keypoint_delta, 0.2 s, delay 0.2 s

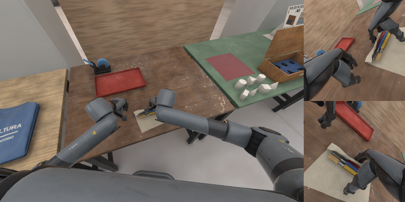R 21 605 357, 6 99 -16, -33 17 93, 86, tips 17 -5 124, 28 98 125, 6 98 125, -13 41 67. L -154 563 324, 0 100 0, -18 0 -98, 30, tips 17 -23 123, 26 -70 125, 6 -70 125, -13 -40 66. Base. Head 6 54. Camera 635, 0 81 58, 100 0 0

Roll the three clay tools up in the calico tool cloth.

R501494498498500504501499495t500500500i500500500m500500500r500500500 L500500500499500496501500504t500500501i500501500m500501500r500500500 B500500500
